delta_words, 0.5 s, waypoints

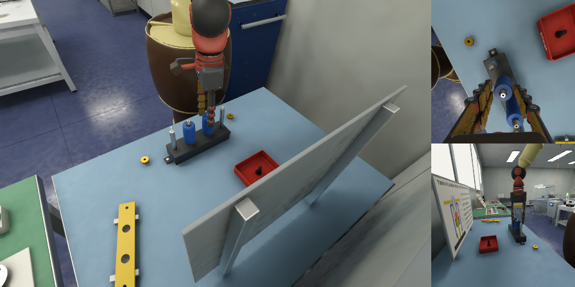R -5 436 478, 0 100 1, 26 1 -97, 44. Camera 1377, 3 76 64, 100 -4 0

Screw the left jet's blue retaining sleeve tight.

R right 0 ccw 66
